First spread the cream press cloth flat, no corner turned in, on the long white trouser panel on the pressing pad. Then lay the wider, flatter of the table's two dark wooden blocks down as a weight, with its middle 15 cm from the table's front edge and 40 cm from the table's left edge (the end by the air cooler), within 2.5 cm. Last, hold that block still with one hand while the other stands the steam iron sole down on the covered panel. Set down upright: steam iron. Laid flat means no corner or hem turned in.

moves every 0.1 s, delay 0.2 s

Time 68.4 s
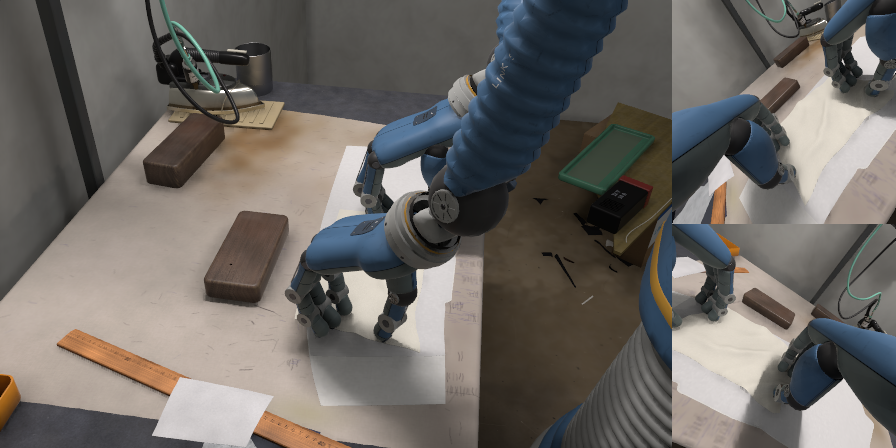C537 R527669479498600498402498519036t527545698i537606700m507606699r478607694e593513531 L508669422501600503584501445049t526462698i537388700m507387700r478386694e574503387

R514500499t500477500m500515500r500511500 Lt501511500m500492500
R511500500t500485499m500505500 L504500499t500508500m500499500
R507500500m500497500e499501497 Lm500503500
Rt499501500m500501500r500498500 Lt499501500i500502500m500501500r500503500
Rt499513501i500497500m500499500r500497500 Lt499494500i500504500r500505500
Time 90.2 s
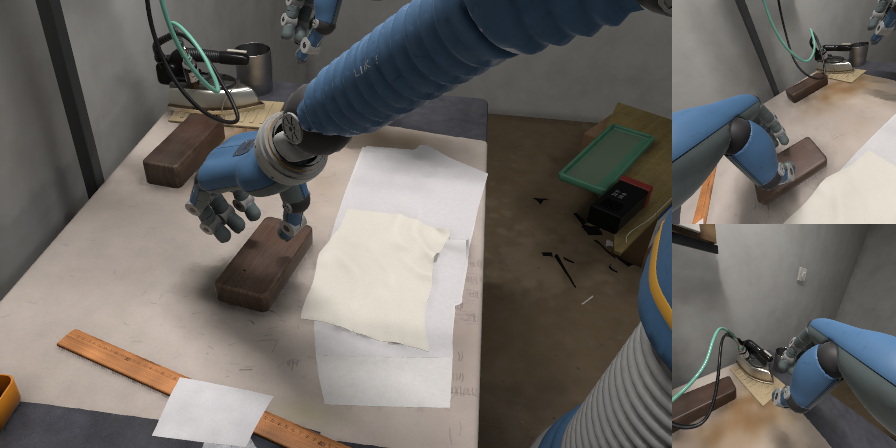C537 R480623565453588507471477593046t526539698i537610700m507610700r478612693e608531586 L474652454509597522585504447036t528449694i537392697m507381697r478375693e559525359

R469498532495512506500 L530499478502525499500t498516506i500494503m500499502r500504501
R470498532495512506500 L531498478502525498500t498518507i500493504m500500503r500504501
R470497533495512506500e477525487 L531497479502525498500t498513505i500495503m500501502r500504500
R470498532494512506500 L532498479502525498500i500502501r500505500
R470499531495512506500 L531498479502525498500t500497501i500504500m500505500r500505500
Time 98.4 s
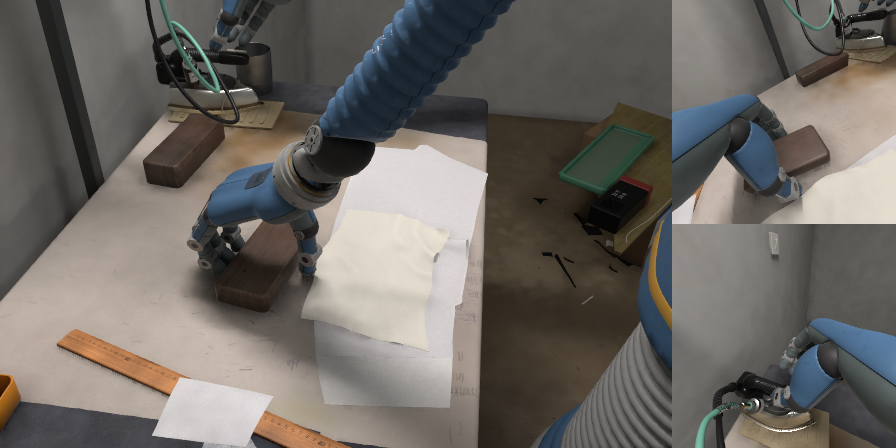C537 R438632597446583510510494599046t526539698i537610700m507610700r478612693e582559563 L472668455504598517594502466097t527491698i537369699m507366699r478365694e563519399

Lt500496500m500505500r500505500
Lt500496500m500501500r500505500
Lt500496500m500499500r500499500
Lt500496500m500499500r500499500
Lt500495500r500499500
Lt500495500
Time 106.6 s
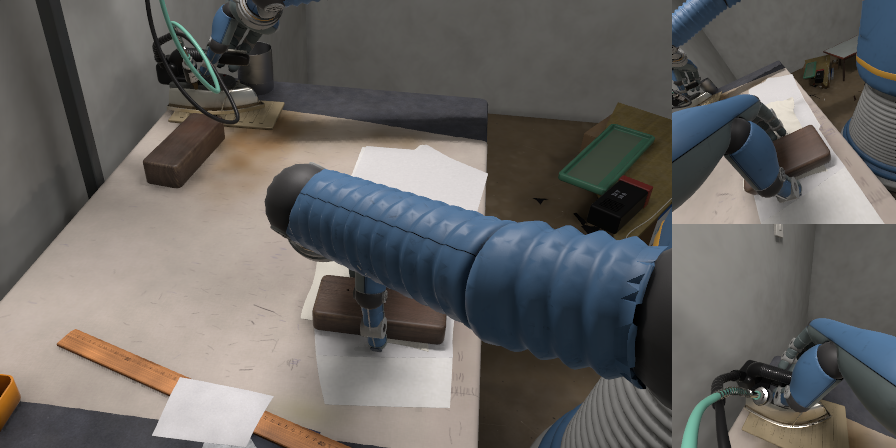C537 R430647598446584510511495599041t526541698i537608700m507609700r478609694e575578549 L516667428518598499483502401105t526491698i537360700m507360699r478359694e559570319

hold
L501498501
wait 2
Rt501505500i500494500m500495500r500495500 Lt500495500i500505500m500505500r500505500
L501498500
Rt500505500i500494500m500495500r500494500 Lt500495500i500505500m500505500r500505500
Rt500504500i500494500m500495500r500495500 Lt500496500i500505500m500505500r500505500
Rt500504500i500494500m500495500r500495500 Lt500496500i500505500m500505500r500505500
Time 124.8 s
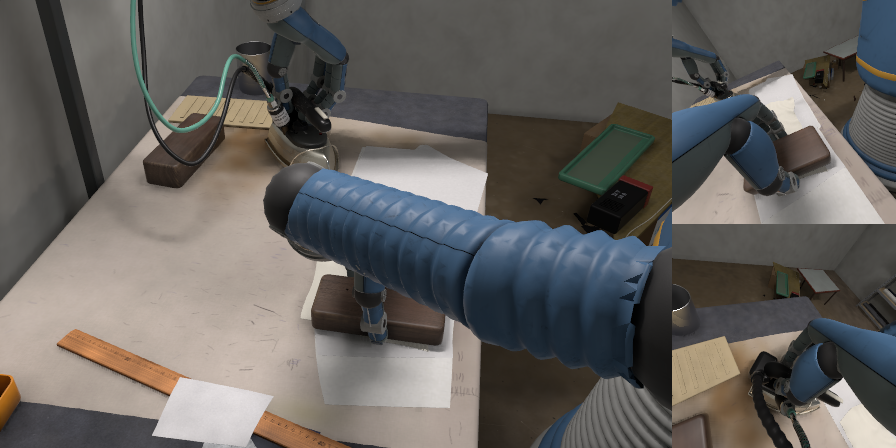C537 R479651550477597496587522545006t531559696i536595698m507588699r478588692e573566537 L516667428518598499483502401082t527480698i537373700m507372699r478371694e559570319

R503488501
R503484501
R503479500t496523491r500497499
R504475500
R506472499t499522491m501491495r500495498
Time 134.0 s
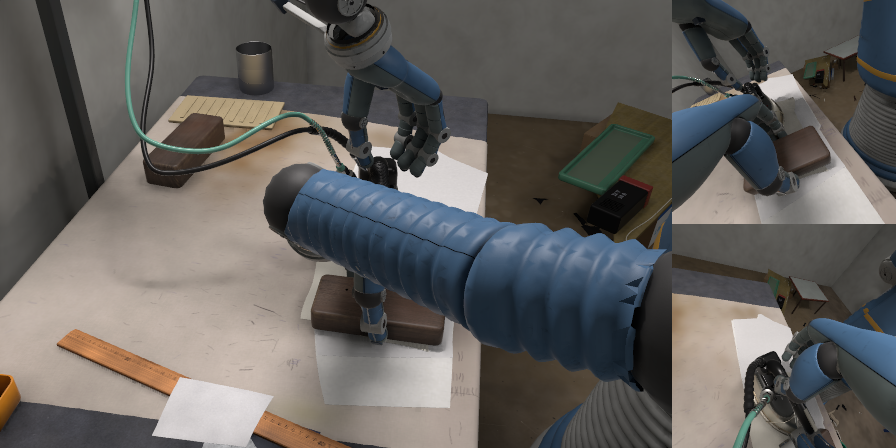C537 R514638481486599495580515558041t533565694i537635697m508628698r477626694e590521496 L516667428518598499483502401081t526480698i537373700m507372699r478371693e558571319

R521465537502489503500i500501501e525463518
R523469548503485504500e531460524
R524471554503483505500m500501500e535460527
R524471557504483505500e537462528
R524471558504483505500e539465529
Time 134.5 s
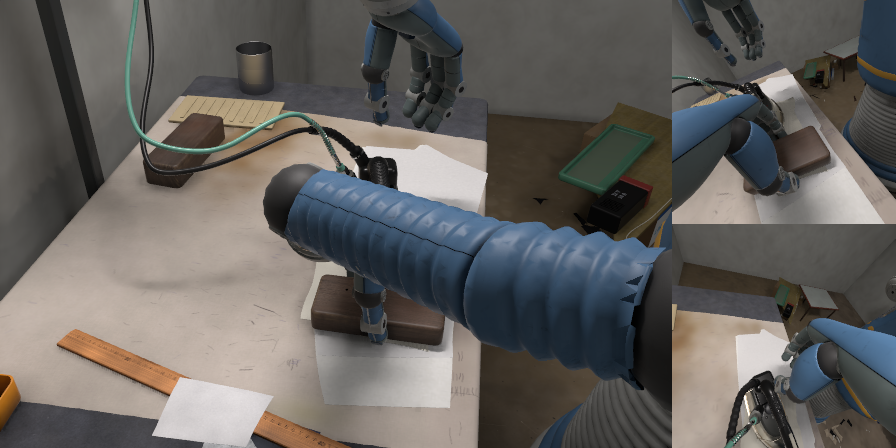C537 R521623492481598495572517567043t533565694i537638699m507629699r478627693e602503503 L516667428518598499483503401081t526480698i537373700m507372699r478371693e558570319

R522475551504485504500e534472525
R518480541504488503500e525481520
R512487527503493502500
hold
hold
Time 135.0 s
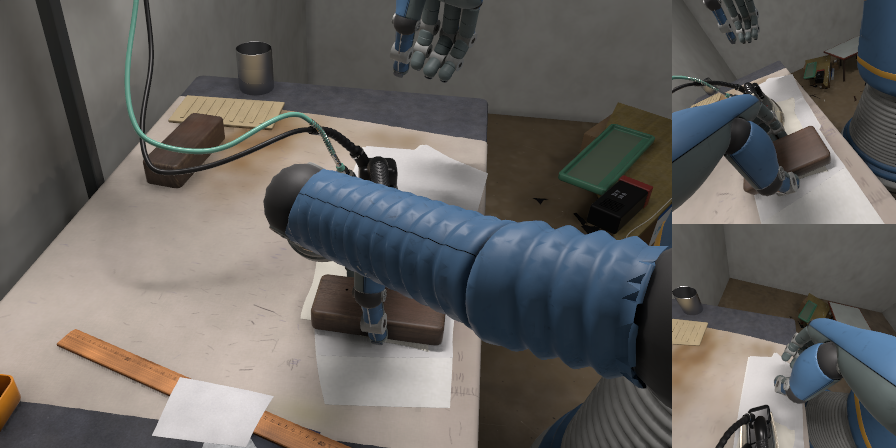C537 R530612513474596492551521584043t533565694i537638699m507630699r478627693e621486516 L516667428518598499483502401081t526480698i537373700m507372699r478371693e558570319

R501498502
Lt502463494i501521497m500511498r500504500
hold
hold
R502499501 Lt501472496i500513498m500505499r500501500
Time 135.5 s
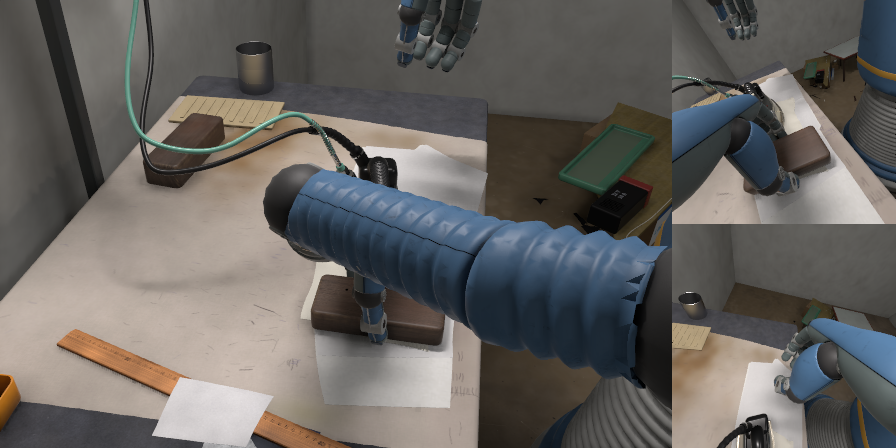C537 R531611517473596493549519585043t533565694i537638699m507630699r478627693e624484517 L516667428518598499483502401081t527480698i537373700m507372699r478371693e558570319

Lt497521499i499500500m500501500r500500499
Li500501500m500501500r500501500
Lt497521499
Lt499509499i501500500m500499500r500500501
Lt500498500
Lt501493500
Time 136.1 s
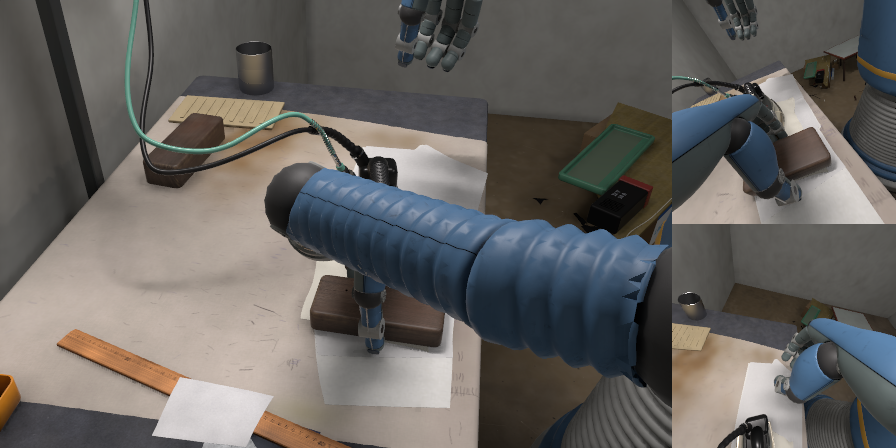C537 R531611517473596494549519585043t533565694i537638699m507630699r478627693e624484517 L516667428518598499483502401101t524499697i537373700m507372699r478371694e558570319

Lt501493501
hold
hold
Lt500499500
hold
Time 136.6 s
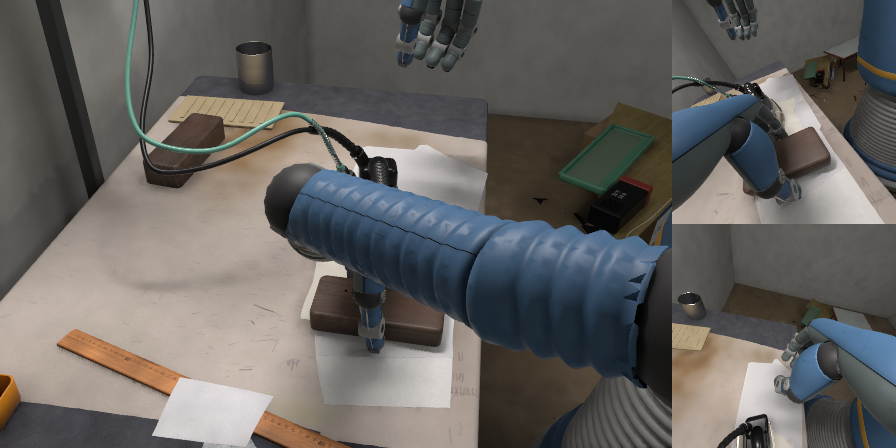C537 R531611517473596494549519585043t533565694i537638699m507630699r478627693e624484517 L516667428518598499483502401096t524494698i538373700m507372699r478371694e558570319

L501498500501500500500
L501497500503500500500
L500495499506500499500
L499492497509500498500
L498490495511500498500
L498489492511500498500
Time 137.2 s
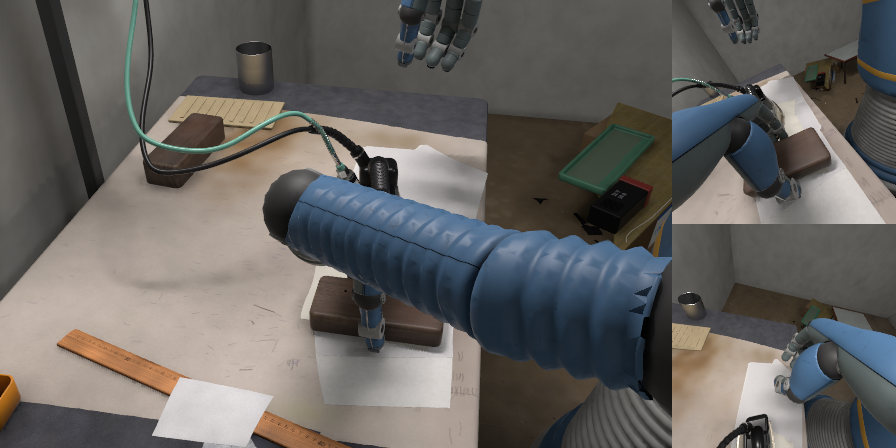C537 R531611517473596494549519585043t533565694i537638699m507630699r478627693e624484517 L515666428518598504483507402095t524493698i538373700m507372699r478371694e559571318

L497486489510500498500
L498482482507500498500
L497478476504500499500m500501500e509504487
L497474470503499500500t500499500e511501484
Re492506499 L498471465502498501500e516497480
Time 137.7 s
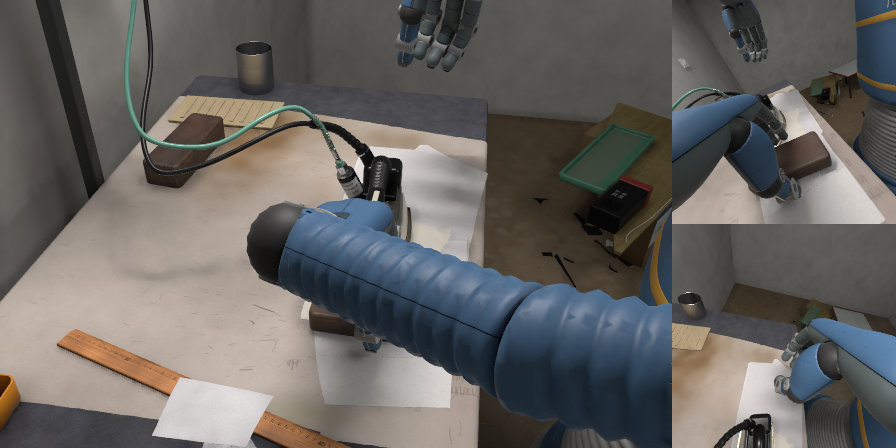C537 R531611517473596494549519585043t533565694i537638699m507630699r478627693e624484517 L514661423521596518483521404095t524493698i538373700m507371700r478371694e563577311

L500469462501496504500e523494472
L502468460501494507500e532491465
L503467459501492510500e537491462
L503467458501491512500e542493461
L503468458501490512500
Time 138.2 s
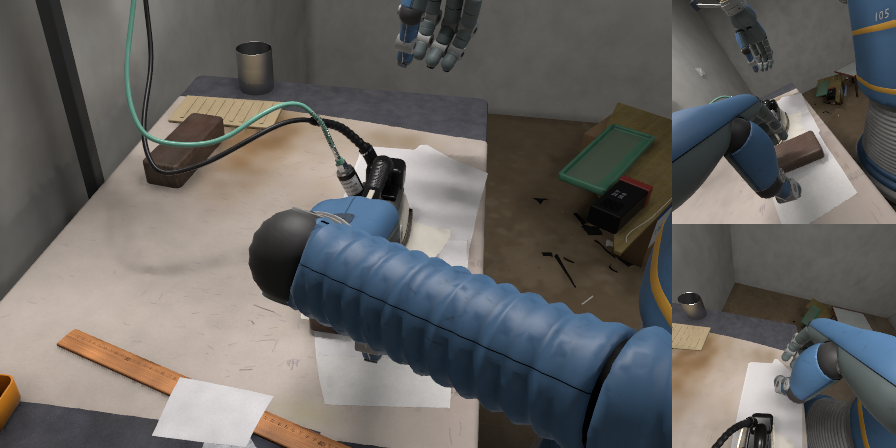C537 R531611517474596494549519585043t533565694i537638699m507630699r478627693e624484517 L513648406512597522488523403094t525493698i538373700m507372700r478371694e577573295

L503467458501490512500
L504468458501491512500t500499500
L504469461501491511500
L504474467501493509500
L503480476501495507500
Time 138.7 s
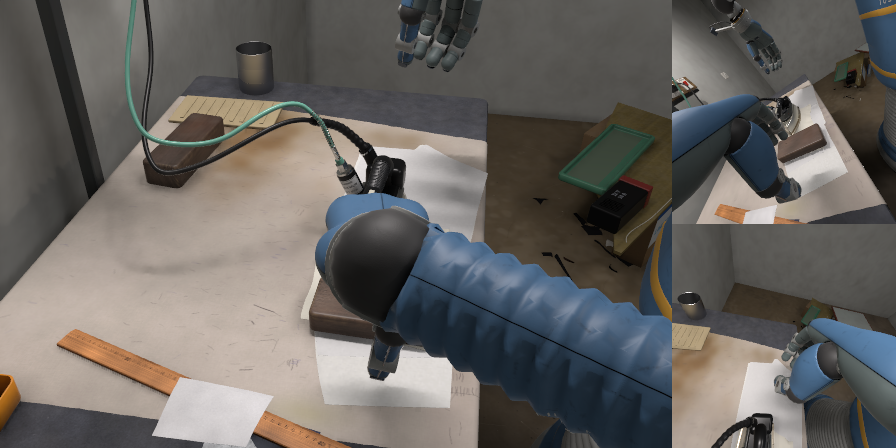C537 R531611517474596493549519585043t533565694i537638699m507630699r478627693e623484517 L513635389490597523498523403094t525492698i538373700m507372700r478371694e599572279

L502488486501497504500
hold
hold
hold
hold
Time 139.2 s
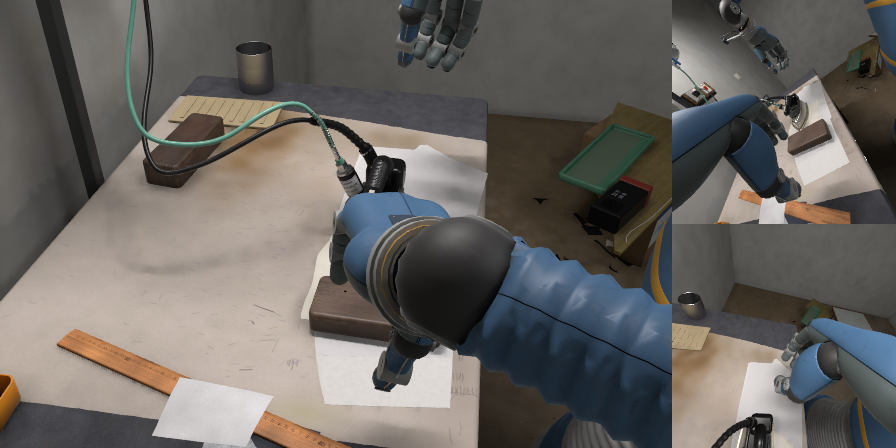C537 R531611517473596494549519585043t533565694i537638699m507630699r478627693e623484517 L513631382482595524502525403094t525492698i538373700m507372700r478371694e608574274

hold
hold
hold
hold
hold
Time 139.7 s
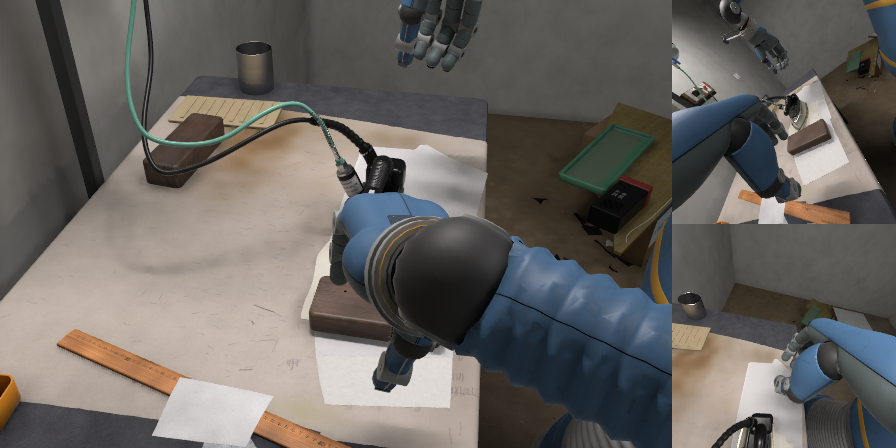C537 R531611517473596494549519585043t533565694i537638699m507630699r478627693e623484517 L513631382483595524502525403094t525492698i538373700m507372700r478371694e608574274

hold
hold
hold
hold
hold
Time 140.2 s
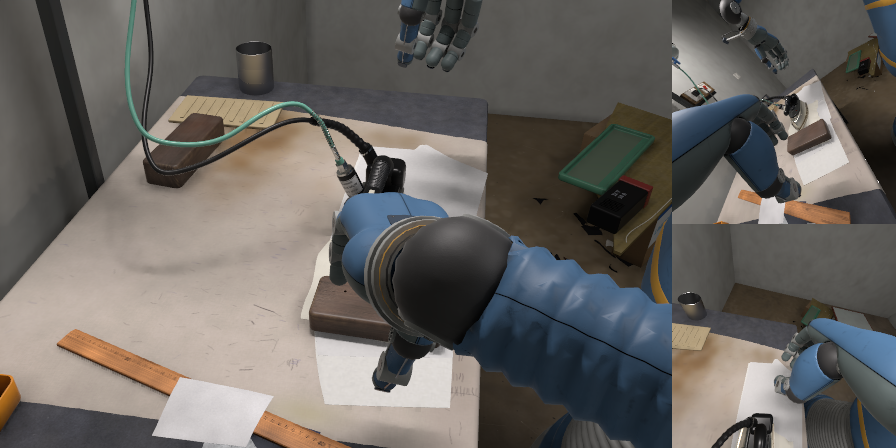C537 R531611517473596494549519585043t533565694i537638699m507630699r478627693e623484517 L513631382483595524502525403094t525492698i538373700m507372700r478371694e608574274

done
